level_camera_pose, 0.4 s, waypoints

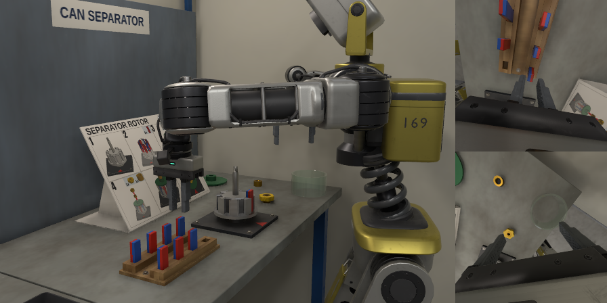R 215 248 1485, 0 100 0, 97 0 25, 110. L -115 331 1046, 0 100 0, -88 0 48, 24. Base. Camera 1248, 0 19 98, 100 0 0
R554562621500600500597500525110 L471583512500600500412500548024 B500500500

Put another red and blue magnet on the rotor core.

L472591512500600500412500548024
